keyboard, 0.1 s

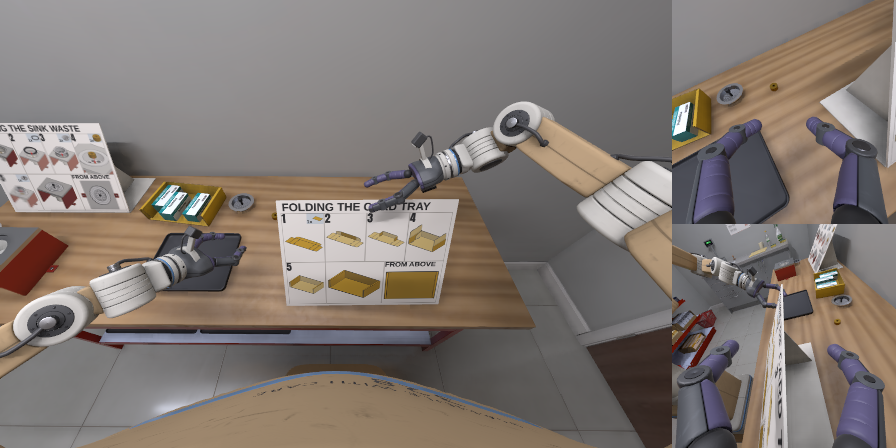R 82 369 377, -91 40 -11, 3 33 94, 105, tips 0 -61 146, 0 60 147. L -270 497 328, 31 57 76, 88 14 -46, 52, tips 0 34 146, 0 -34 147. Base. Head 0 52. Camera 648, 0 79 62, 100 0 0

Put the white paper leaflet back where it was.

R> d9 r14 w3 i2 e1 l1 L> x1
